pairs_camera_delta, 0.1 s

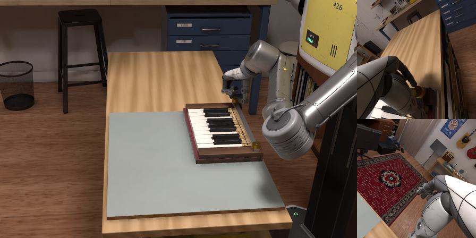R -104 -549 1353, -3 86 51, -93 16 -33, 104, tips 9 -10 133, 25 112 135, 7 113 135, -11 113 131. L 197 -66 1591, -2 87 50, 62 40 -68, 16, tips 16 -28 122, 18 -74 124, 7 -48 80, -11 -44 71. Camera 810, 3 -86 -51

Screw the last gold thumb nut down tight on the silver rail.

R: position x=+0 y=+0 z=+1 rotation rx=+0.0 ry=+0.0 rz=+0.1 | L: position x=+0 y=-2 z=+2 rotation rx=+1.1 ry=-19.8 rz=-10.7 grip=-5 thumb thumb_x=+1 thumb_y=-5 thumb_z=+0 index index_x=+1 index_y=+5 index_z=+0 middle middle_x=+0 middle_y=+0 middle_z=+1 ring ring_x=+0 ring_y=+0 ring_z=+1
